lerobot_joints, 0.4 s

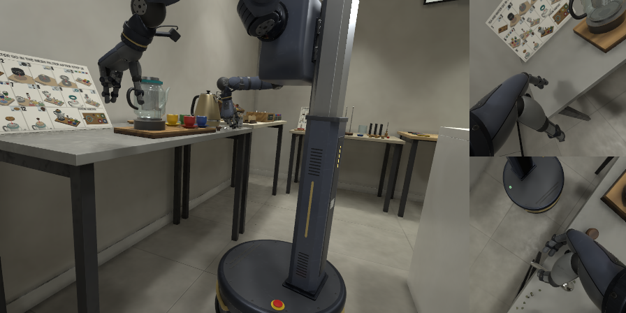R joints 61 40 -80 96 71 -98 -45, 442 -254 844, -4 -73 -69, -28 67 -69, 35, tips 15 22 124, 24 72 125, 6 72 125, -10 40 66, -21 39 60. L joints 56 129 -96 120 108 -16 -20, 250 555 932, 0 0 -100, -100 -8 0, 96, tips 15 12 123, 24 -106 124, 7 -106 126, -10 -40 66, -21 -39 60. Torso joints 713. Base. Camera -366 952 931, 55 -82 -19, -82 -56 7
{"right_j1.pos": 61.4, "right_j2.pos": 40.2, "right_j3.pos": -80.2, "right_j4.pos": 96.3, "right_j5.pos": 71.2, "right_j6.pos": -98.4, "right_j7.pos": -44.9, "right_grip.pos": 37, "right_thumb_x.pos": 14.9, "right_thumb_y.pos": 21.7, "right_thumb_z.pos": 124.4, "right_index_x.pos": 23.7, "right_index_y.pos": 71.9, "right_index_z.pos": 125.0, "right_middle_x.pos": 6.1, "right_middle_y.pos": 72.4, "right_middle_z.pos": 125.1, "right_ring_x.pos": -9.6, "right_ring_y.pos": 40.4, "right_ring_z.pos": 66.1, "right_little_x.pos": -21.5, "right_little_y.pos": 39.3, "right_little_z.pos": 59.7, "left_j1.pos": 56.5, "left_j2.pos": 129.0, "left_j3.pos": -95.8, "left_j4.pos": 119.9, "left_j5.pos": 108.4, "left_j6.pos": -15.9, "left_j7.pos": -19.6, "left_grip.pos": 100, "left_thumb_x.pos": 14.6, "left_thumb_y.pos": 11.9, "left_thumb_z.pos": 123.1, "left_index_x.pos": 23.9, "left_index_y.pos": -106.0, "left_index_z.pos": 124.2, "left_middle_x.pos": 6.7, "left_middle_y.pos": -105.9, "left_middle_z.pos": 125.7, "left_ring_x.pos": -9.8, "left_ring_y.pos": -39.8, "left_ring_z.pos": 66.1, "left_little_x.pos": -21.1, "left_little_y.pos": -38.9, "left_little_z.pos": 59.7, "t1.pos": 713.2, "forward.pos": 0.0, "left.pos": 0.0, "turn_left.pos": 0.0}

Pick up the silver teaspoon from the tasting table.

{"right_j1.pos": 60.3, "right_j2.pos": 42.9, "right_j3.pos": -79.1, "right_j4.pos": 95.5, "right_j5.pos": 72.6, "right_j6.pos": -96.1, "right_j7.pos": -48.3, "right_grip.pos": 25, "right_thumb_x.pos": 15.4, "right_thumb_y.pos": 28.3, "right_thumb_z.pos": 123.9, "right_index_x.pos": 23.7, "right_index_y.pos": 66.7, "right_index_z.pos": 125.0, "right_middle_x.pos": 6.1, "right_middle_y.pos": 67.3, "right_middle_z.pos": 125.1, "right_ring_x.pos": -10.6, "right_ring_y.pos": 40.4, "right_ring_z.pos": 66.1, "right_little_x.pos": -21.3, "right_little_y.pos": 39.3, "right_little_z.pos": 59.8, "left_j1.pos": 56.4, "left_j2.pos": 129.0, "left_j3.pos": -95.7, "left_j4.pos": 120.0, "left_j5.pos": 108.4, "left_j6.pos": -15.9, "left_j7.pos": -19.6, "left_grip.pos": 100, "left_thumb_x.pos": 14.3, "left_thumb_y.pos": 11.7, "left_thumb_z.pos": 123.1, "left_index_x.pos": 23.8, "left_index_y.pos": -105.6, "left_index_z.pos": 123.9, "left_middle_x.pos": 6.7, "left_middle_y.pos": -106.0, "left_middle_z.pos": 125.6, "left_ring_x.pos": -9.8, "left_ring_y.pos": -39.7, "left_ring_z.pos": 66.1, "left_little_x.pos": -20.8, "left_little_y.pos": -38.8, "left_little_z.pos": 59.7, "t1.pos": 713.2, "forward.pos": -0.1, "left.pos": 0.0, "turn_left.pos": 0.0}
